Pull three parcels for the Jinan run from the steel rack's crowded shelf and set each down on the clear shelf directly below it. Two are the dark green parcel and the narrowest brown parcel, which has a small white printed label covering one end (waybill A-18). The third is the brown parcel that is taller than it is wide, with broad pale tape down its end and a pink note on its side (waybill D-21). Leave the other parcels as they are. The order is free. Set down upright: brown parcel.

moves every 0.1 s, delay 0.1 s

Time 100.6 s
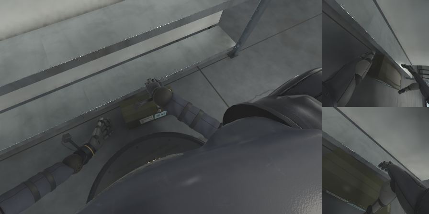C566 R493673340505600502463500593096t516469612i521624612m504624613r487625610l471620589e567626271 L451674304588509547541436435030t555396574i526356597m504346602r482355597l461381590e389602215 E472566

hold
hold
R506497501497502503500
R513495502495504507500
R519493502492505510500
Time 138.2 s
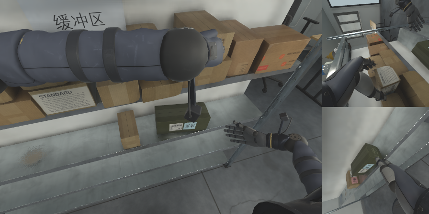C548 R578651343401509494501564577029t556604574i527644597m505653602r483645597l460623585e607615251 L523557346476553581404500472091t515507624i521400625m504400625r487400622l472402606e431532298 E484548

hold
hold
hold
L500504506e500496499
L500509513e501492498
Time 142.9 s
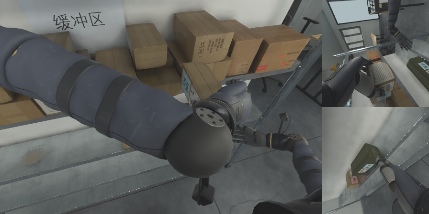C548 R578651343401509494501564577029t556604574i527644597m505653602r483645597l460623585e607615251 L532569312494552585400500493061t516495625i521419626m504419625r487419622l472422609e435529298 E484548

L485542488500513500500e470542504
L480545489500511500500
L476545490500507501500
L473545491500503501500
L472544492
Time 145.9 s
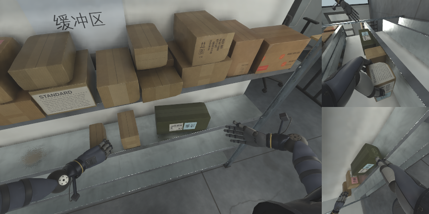C548 R578651343401509494501564577029t556604574i527644597m505653602r483645597l460623585e607615250 L430672341477553582404500473061t515495625i521419626m504419625r488419622l472422609e382590253 E484548

L496518518
L498514511
L499507505
hold
hold
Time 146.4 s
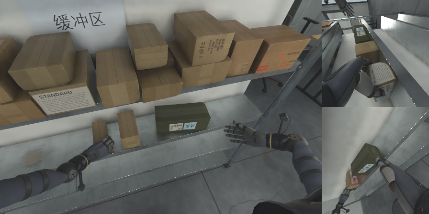C548 R578651343401509494501564577029t556604574i527644597m505653602r483645597l460623585e607615251 L428679349477553582404500473061t515495625i521420626m504419625r488419622l472422609e387593258 E484548

Lt501462494i499524495m500513497
hold
L499500500
L499501500
hold
L500500500
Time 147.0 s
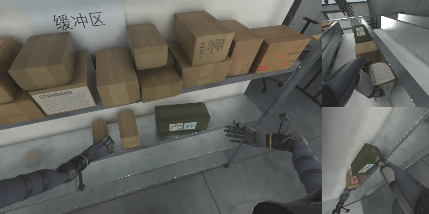C548 R578651343401509494501564577029t556604574i527644597m505653602r483645597l460623585e607615251 L428679349477553582404500473061t515496625i521420625m503419625r487419622l472422609e387594258 E484548

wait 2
Lt500480500i500512499m500506499r500504500
Lt500499500i500500501m500501500r500500501
L500499499t500501500i500499500m500499500r500498500l500498500
L500498498t500502500i500498500m500497500r500497500l500497500
L502495492t500503500i500497499m500496499r500496499l500495500
L505491485t500508500i500488500m500488500r500489500l500490500
L507488475t500513498i500482499m500483499r500483500l500484496
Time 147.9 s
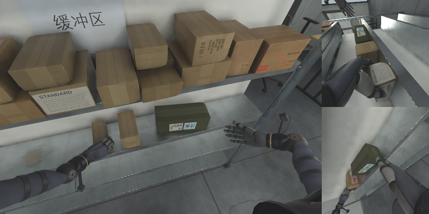C548 R578651343401509494501564577029t556604574i527644597m505653602r483645597l460623585e607615250 L429678346477553582404500473069t515500625i521416626m503415625r487415622l472417609e384593255 E484548

L509487467t500509499i500487500m501487500r500487500l501488496e484492480
L511487461t500502500r500493499l501492496e484490480
L512488460t500497501e486491480
L511491464l499494497
L509493471
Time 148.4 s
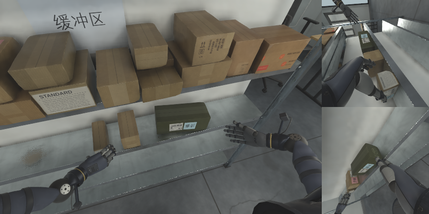C548 R578651343401509494501564577029t556604574i527644597m505653602r483645597l460623585e607615251 L434671327477553582404500472093t515508624i521400626m504400625r487399622l473404607e377589244 E484548

L505496484
L501499495
hold
hold
hold
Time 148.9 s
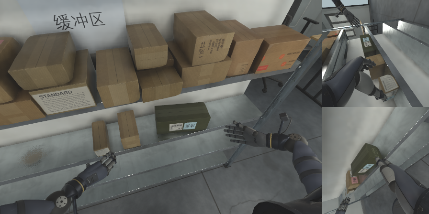C548 R578651343401509494501564577029t556604574i527644597m505653602r483645597l460623585e607615250 L436670321477553582404500472092t515507625i521400626m504400625r487399622l473403606e376588242 E484548

hold
hold
hold
hold
hold
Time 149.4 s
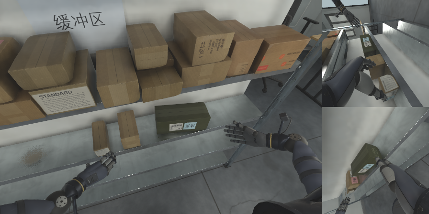C548 R578651343401509494501564577029t556604574i527644597m505653602r483645597l460623585e607615251 L436670322477553582404500473092t515507625i521400626m504400625r487399622l473403606e376588242 E484548

hold
hold
hold
hold
hold
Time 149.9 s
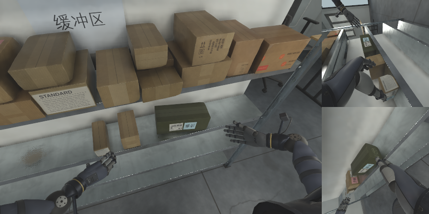C548 R578651343401509494501564577029t556604574i527644597m505653602r483645597l460623585e607615251 L436670322477553582404500473092t515507625i521400626m504400625r487399622l473403606e376588242 E484548

done
